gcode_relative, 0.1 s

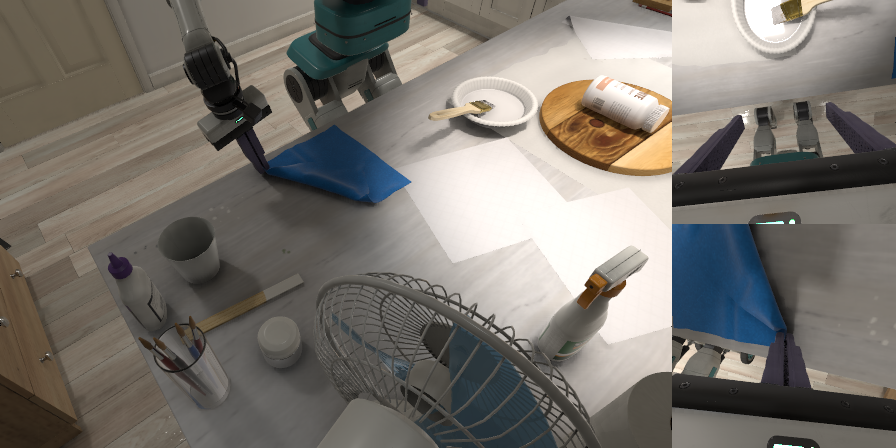R 386 -579 22, 0 21 -98, 0 -98 -21, 3. L 371 -40 223, 0 0 -100, 0 -100 0, 128. Camera 1054 -862 658, -52 37 -77, 61 79 -4

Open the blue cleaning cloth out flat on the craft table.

T1 G91 G1 X-0.1 Y0.6 Z-0.8 A0.0 B0.0 C0.0 S19.7
